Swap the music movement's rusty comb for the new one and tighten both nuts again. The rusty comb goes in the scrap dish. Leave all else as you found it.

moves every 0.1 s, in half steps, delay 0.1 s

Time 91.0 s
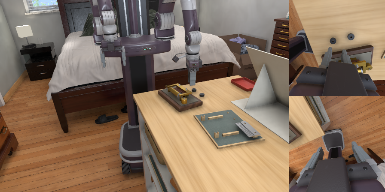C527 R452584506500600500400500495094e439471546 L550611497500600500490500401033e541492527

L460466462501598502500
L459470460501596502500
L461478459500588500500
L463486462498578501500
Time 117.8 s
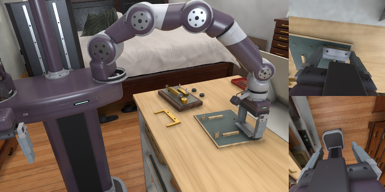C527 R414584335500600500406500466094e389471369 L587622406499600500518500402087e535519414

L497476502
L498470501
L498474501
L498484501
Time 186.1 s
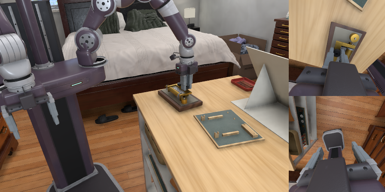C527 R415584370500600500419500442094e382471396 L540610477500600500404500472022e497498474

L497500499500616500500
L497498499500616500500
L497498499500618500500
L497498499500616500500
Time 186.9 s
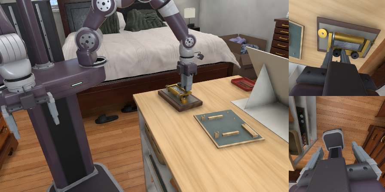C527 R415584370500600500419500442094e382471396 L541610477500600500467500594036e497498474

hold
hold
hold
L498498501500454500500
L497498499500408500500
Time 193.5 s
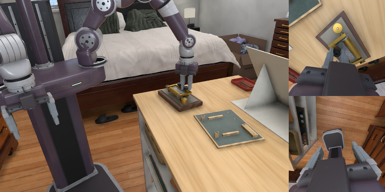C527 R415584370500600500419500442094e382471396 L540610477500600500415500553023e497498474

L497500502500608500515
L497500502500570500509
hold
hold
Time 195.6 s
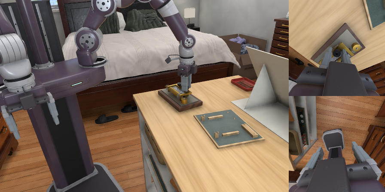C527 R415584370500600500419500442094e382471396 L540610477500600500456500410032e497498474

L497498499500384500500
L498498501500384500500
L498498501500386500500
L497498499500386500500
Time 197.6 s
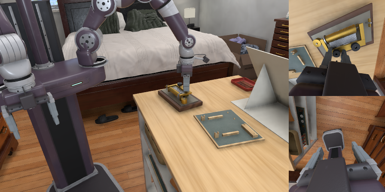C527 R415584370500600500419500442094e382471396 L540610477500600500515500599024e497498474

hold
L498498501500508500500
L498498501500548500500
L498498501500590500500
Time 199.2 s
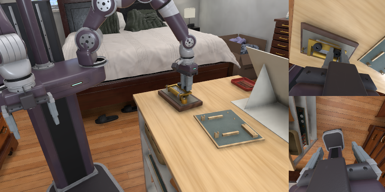C527 R415584370500600500419500442094e382471396 L541610477500600500546500411024e497498474

L496498501500616500500
L496498501500614500500
L496498501500614500500
L497498502500616500500
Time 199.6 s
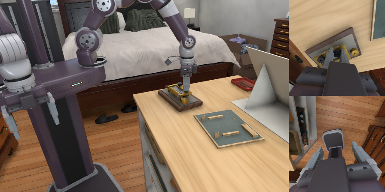C527 R415584370500600500419500442094e382471396 L541610477500600500465500406024e497498474

L497498502500616500500
L496498501500616500500
L497498502500616500500
L497498502500616500500
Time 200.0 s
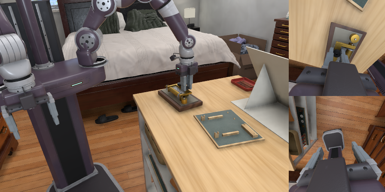C527 R415584370500600500419500442094e382471396 L541610477500600500407500463024e497498474

L497498502500616500500
L497498502500614500500
L497498502500614500500
L498498501500616500500
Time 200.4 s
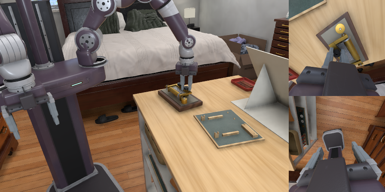C527 R415584370500600500419500442094e382471396 L540610477500600500410501544024e497498474

L498498501500616500500
L498498501500608500514
L498498501500570500508
hold
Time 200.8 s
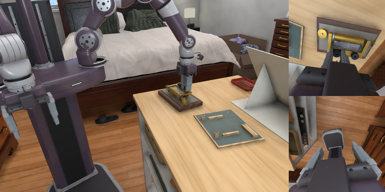C527 R415584370500600500419500442094e382471396 L541610477500600499470500595032e497499474

hold
hold
hold
L498498501500454500500
L498498501500408500500
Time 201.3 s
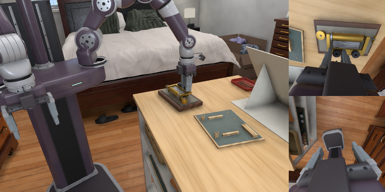C527 R415584370500600500419500442094e382471396 L540610477500600500469500595032e497499474

L497498499500386500500
L496496501500384500500
L497496499500384500500
L498498501500384500500
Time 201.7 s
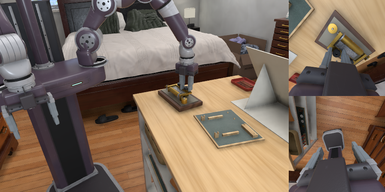C527 R415584370500600500419500442094e382471396 L540610477500600499410500543032e497498474

L497498499501384502500
L497498499501384502500
L497498499500384500500
L498498501500384500500
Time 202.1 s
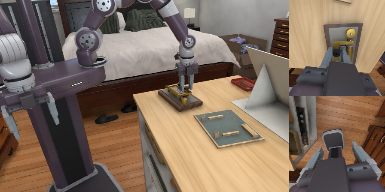C527 R415584370500600500419500442094e382471396 L540610477500600500407500462032e497498474

L498498501500384500500
L498498501500386500500
L497498499500386500500
L497498499500384500500
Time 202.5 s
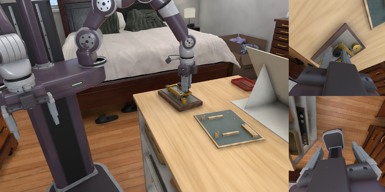C527 R415584370500600500419500442094e382471396 L541610477500600500466500406032e497499474

L497498499500384500500
L497498502500384500500
L497496502500386500500
L498496501500384500500
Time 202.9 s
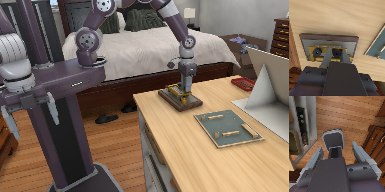C527 R415584370500600500419500442094e382471396 L540610477500600500547500412032e497499474

L497498499500384500500
L497498499500384500500
L497498499500386500500
L498498501502386499500
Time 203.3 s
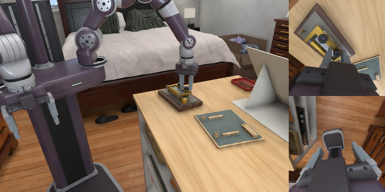C527 R415584370500600500419500442094e382471396 L540610477499600500594501465032e497499474

L498498501502384499500
L497498499499384498500
L497496499499384498500
L497496499500384500500
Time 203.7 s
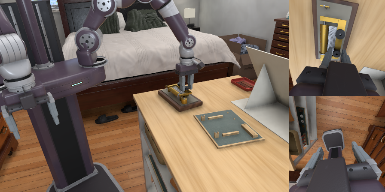C527 R415584370500600500419500442094e382471396 L540610477500600500589500546032e497499474

L497496499500386500500
L497498499500392500500
L498498501500430500500
hold
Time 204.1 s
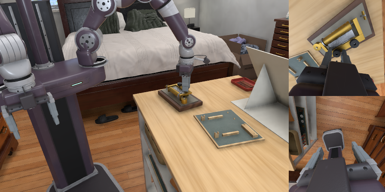C527 R415584370500600500419500442094e382471396 L540610477500600499520501598032e497498474

hold
L497498499502500499480
hold
hold
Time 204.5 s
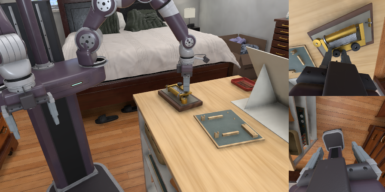C527 R415584370500600500419500442094e382471396 L540610477500600500515500599024e497498474

hold
L498498501500508500500
L498498501500548500500
L498498501500590500500
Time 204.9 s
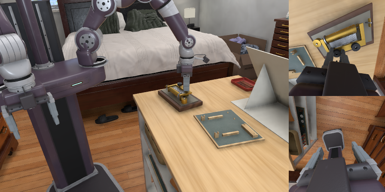C527 R415584370500600500419500442094e382471396 L540610477500600500517500599023e497498474

L497498499500610500500
L497498499500614500500
L497498499500616500500
L497498499500616500500
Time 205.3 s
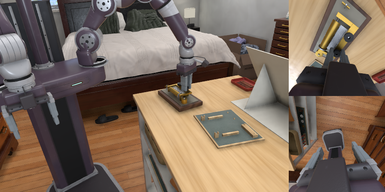C527 R415584370500600500419500442094e382471396 L540610477500600500584500555023e497498474

L497498499500616500500
L496498501500616500500
L496498501500616500500
L496498501500614500500
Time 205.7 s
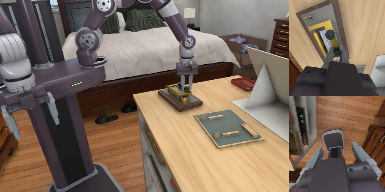C527 R415584370500600500419500442094e382471396 L541610477500600500599500484023e497498474

L496498501500614500500
L494500499500616500500
L494500499500616500500
L494500499500616500500
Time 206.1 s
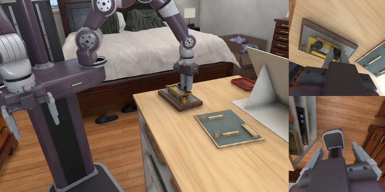C527 R415584370500600500419500442094e382471396 L541610477500600500555500417023e497498474

L494500499500616500500
L496500501500616500500
L496500501500616500500
L496500501500616500500
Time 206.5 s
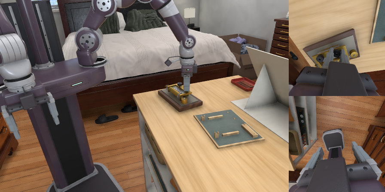C527 R415584370500600500419500442094e382471396 L541610477500600500465500406023e497499474

L496500501500614500500
L496500501500614500500
L496500501500616500500
L497500502500616500500
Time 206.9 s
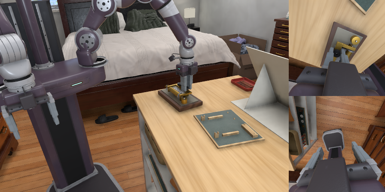C527 R415584370500600500419500442094e382471396 L541610477500600500412500453023e497499474

L497500502500616500500
L497500502500616500500
L497500502500616500500
L497500502500614500500
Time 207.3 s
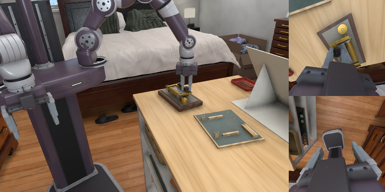C527 R415584370500600500419500442094e382471396 L540610477500600500410500544023e497499474

L497500502500614500500
L497500502500608500515
L497500502500570500508
hold
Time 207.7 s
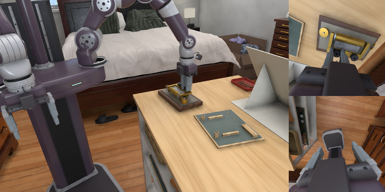C527 R415584370500600500419500442094e382471396 L540611477500600500467500594038e497499474

L497496499500504500500
L497496499
hold
hold
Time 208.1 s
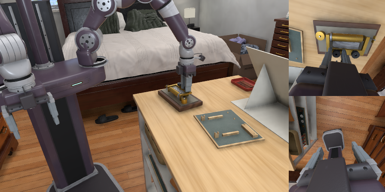C527 R415584370500600500419500442094e382471396 L540611477499600500472500596031e497499474

L498498501499456498500
L497496499499414498500
L497496499500394500500
L500498500500392500500
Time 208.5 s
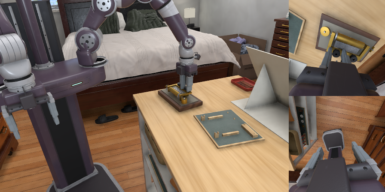C527 R415584370500600500419500442094e382471396 L540610477500600499430500571031e497498474

L500498500500392500500
L498498501500392500500
L498496501501392502500
L498496501500392500500
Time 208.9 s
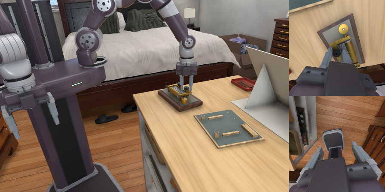C527 R415584370500600500419500442094e382471396 L540610477500600500400500501031e497499474

L497498499500392500500
L497498499500392500500
L497498499500392500500
L497496499500392500500
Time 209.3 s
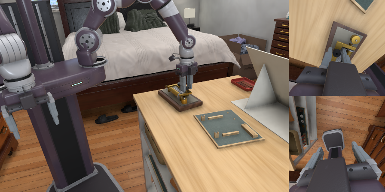C527 R415584370500600500419500442094e382471396 L541610477500600500428500431031e497498474

L497496499500392500500
L498496501500392500500
L498498501500392500500
L497500499500392500500
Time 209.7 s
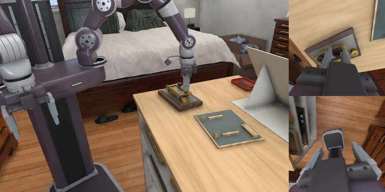C527 R415584370500600500419500442094e382471396 L541610477500600500498500400031e497498474

L497498499500392500500
L498496501500392500500
L498496501500392500500
L498498501500392500500
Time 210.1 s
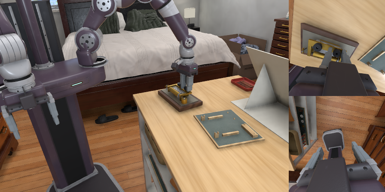C527 R415584370500600500419500442094e382471396 L541610477500600500561501421031e497498474

L498498501499392498500
L498498501499394498500
L497496499500392500500
L497496499500398500500
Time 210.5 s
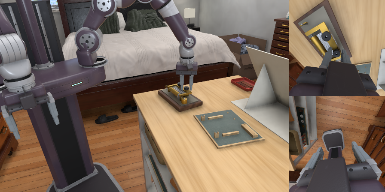C527 R415584370500600500419500442094e382471396 L541610477500600500600500497031e497499474

L497496499500436500500
L497498499500476500500
hold
L498498501500500500480
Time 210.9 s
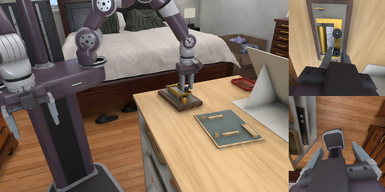C527 R415584370500600500419500442094e382471396 L541610477499600500597501526031e497498474

hold
hold
hold
L498498501501508497500
L498498501501542497500
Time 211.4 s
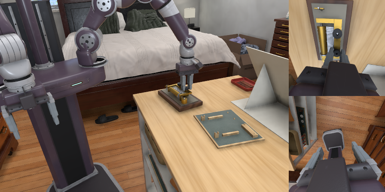C527 R415584370500600500419500442094e382471396 L541610477499600500597501525024e497499474

L498498501500580500500
L498498501500598500500
L498498501500602500500
L498498501500604500500
